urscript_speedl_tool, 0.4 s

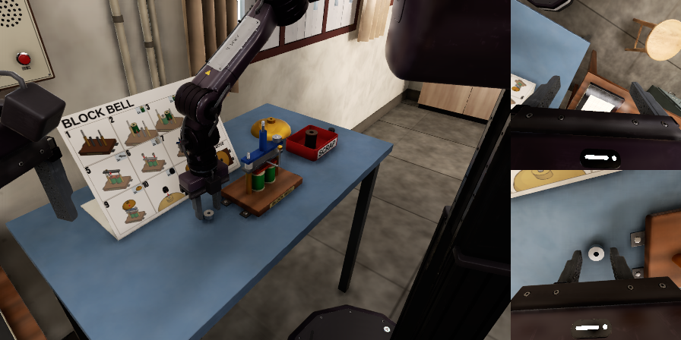R -120 535 623, 0 100 0, 73 0 68, 43. L -219 225 204, 0 100 0, -29 0 -96, 110. Base. Camera 1382, 0 56 83, 100 0 0

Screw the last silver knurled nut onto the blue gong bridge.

speedl(in_tool([0.001, 0.004, 0.025, 0.00, 0.00, 0.00]), a=5) # right
rq_move(154) # right
speedl(in_tool([0.000, 0.000, 0.000, 0.00, 0.00, 0.00]), a=5) # left
rq_move(0) # left
set_base([0.000, 0.000, 0.000])
